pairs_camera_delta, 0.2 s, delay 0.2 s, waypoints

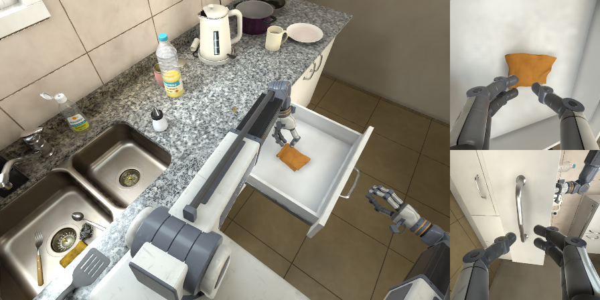R 536 161 874, -60 -55 58, -13 -65 -75, 27, tips 0 -23 146, 12 22 147, -12 22 146. L 254 -28 980, 27 72 64, 72 28 -63, 20, tips 0 19 146, 12 -18 147, -12 -18 146. Camera 1634, 0 -57 -82

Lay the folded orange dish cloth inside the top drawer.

R: position x=+0 y=+0 z=+0 rotation rx=-0.5 ry=+0.1 rz=+0.1 grip=+1 thumb thumb_x=+0 thumb_y=+0 thumb_z=+0 index index_x=+0 index_y=-1 index_z=+0 middle middle_x=+0 middle_y=+1 middle_z=+0 | L: position x=+4 y=-2 z=-8 rotation rx=+1.6 ry=-0.6 rz=+2.1 grip=+1 thumb thumb_x=+0 thumb_y=+0 thumb_z=+0 index index_x=+0 index_y=+0 index_z=+0 middle middle_x=+0 middle_y=+0 middle_z=+0
